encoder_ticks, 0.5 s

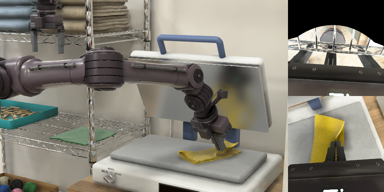R joints 4 99 -16 78 -45 9 97, 509 -664 134, 54 -12 -83, -23 -97 0, 3. L joints 156 -7 -125 74 -77 73 157, 443 -33 409, 0 0 -100, 0 -100 0, 110. Torso joints 784. Camera -843 -1187 578, 84 50 -20, 51 -86 0
2094,3173,1862,2933,1533,2152,3149,3,3818,1969,625,2889,1176,2884,3839,110,784

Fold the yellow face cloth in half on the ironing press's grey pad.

2098,3175,1857,2937,1534,2149,3156,24,3819,1969,625,2889,1176,2884,3839,110,784
